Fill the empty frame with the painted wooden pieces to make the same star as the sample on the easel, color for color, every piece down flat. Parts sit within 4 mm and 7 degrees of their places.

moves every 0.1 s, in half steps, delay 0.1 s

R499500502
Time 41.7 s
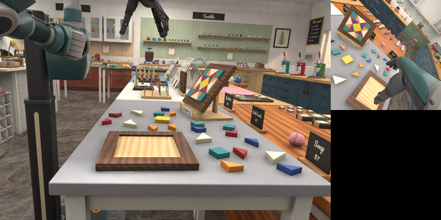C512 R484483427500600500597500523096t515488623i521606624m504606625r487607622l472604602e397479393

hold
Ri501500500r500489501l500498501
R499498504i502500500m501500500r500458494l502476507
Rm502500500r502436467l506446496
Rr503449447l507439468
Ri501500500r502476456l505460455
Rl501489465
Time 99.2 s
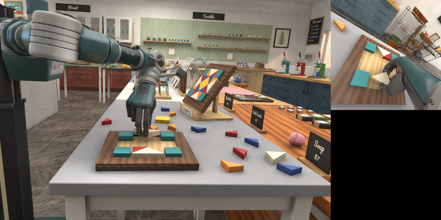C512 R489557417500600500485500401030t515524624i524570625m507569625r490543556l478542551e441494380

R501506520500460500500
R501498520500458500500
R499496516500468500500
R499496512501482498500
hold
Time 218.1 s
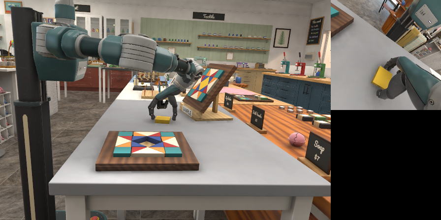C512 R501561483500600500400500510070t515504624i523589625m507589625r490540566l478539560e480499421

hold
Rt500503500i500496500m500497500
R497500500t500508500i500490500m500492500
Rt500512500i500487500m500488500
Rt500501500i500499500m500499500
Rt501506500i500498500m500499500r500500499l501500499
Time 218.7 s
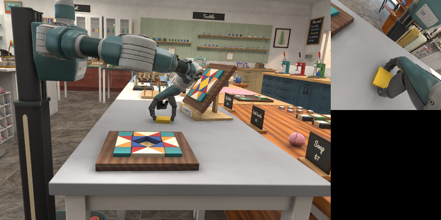C512 R501561483500600500400500510056t515510624i524581625m507581625r490540566l478539560e480499421

Rt501513499i500495500m499497499r500500497l501500497
R499494502t501518498i499491499m499492498
R497472500r500500497
R496448492500502500500t501517498i499489499m500490499r500500497l501500498
R494442464500508500500m500491499l501500498
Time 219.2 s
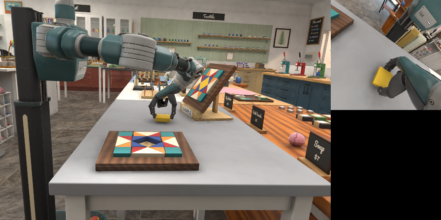C512 R501556482500600500401500510054t515513624i523581625m506582625r490540562l479539557e480497419

R491452428500516500500r500500497l500500498e467472436
R487470396500522500500r500501497l500500498e447478412
R484486379500526500500e433490404
R482496373499528502500r500501498l500501498e425502409
R483498374499528502500e422496416
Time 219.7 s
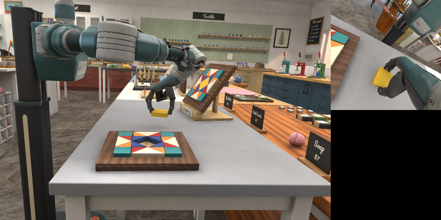C512 R498549456500600500404500530053t515512624i523581625m506581625r490541558l479540553e465493398

R482502375498528499500
R481502377498526499500r500501498l500501498
R480500379499526502500
R483498381499528502500
R485500382498528499500r500502499e433494463
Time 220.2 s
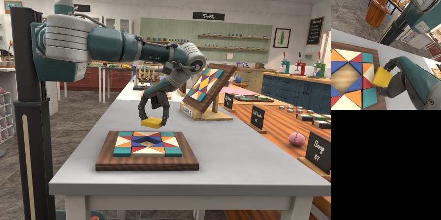C512 R493549423500600500415499552053t515512624i523581625m506581625r490542556l478541551e444493382

R484502386498526499500
R485508414500520500500
R489512446499512502500
R496508478
R499502494
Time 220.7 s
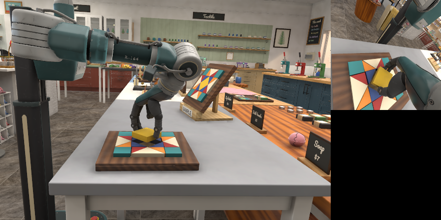C512 R491551403499600500424499565053t515512624i523581625m506581625r490543555l478541551e434493377

R497498500498500499500
Rt500518497
R496498502498500499500
R498502503491498499500
R499504502484496499500
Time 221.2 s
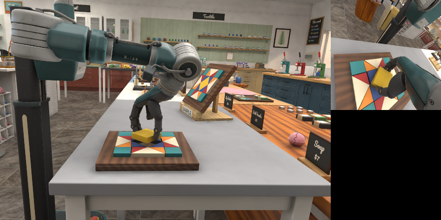C512 R490552403500600497423502564053t514512624i523581625m506581625r490543555l478541551e434493377

R499506504480496498500
R498508506481498496500
R497506508487500498500
R496502509
R498500510
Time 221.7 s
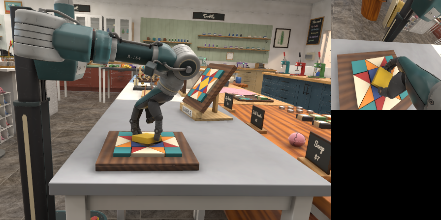C512 R490553404501599484423511562053t514512624i523580625m506581625r490543555l478541551e435493378

R498498510
hold
hold
R498494499506500499500
R499490494514500500500
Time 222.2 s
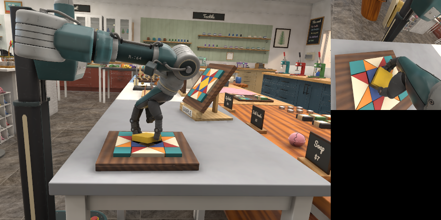C512 R490553405501599486422510562053t514512624i523580625m506581625r490543555l478541551e435493378

R500490493527500504500
R500494493537500504500
R501502496535500502500
R498506496527500504500
R498506496
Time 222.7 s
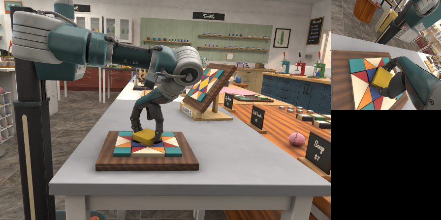C512 R491553404499599512422491563053t514512624i523580625m506581625r490543555l478541551e434494377

R499502494504500501500t502518498
R500500493
R497498493
hold
R497496500498500499500
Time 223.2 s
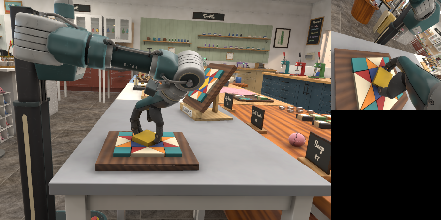C512 R491553402498599515423489562053t514512624i523580625m506581625r490543555l478541551e435494378

R497494505494500498500
R496492509488500499500
R496494512481500499500
R499498512478500497500
R499500509483500496500
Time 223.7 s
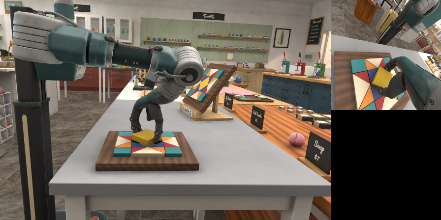C512 R491552403499600503422498563053t514512624i523580625m506581625r490543555l478541551e434494377

hold
hold
hold
hold
R497500500500502500500
R497502500
